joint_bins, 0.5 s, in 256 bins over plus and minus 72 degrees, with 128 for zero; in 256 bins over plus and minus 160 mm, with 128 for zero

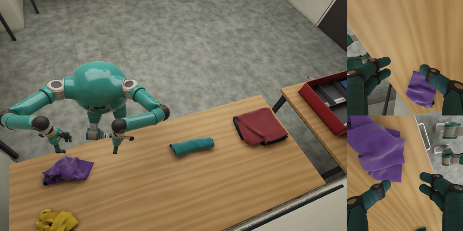R joints 129 65 -55 99 111 -105 -102, 494 -116 972, 2 17 -98, -99 13 0, 49, tips 0 -34 146, 12 33 147, -12 33 147. L joints 129 69 -58 94 114 -106 -125, 510 159 973, -3 -17 -98, 99 -13 0, 50, tips 0 34 146, 12 -33 146, -12 -33 147. Torso joints 278. Base. Camera 1067 340 2130, -54 11 -83, 8 99 8

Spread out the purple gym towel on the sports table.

128 128 128 128 128 128 128 100 128 128 128 128 128 128 128 128 128 128 128 128 128 128 128 128 101 128 128 128 128 128 128 128 128 128 128 132 84 124
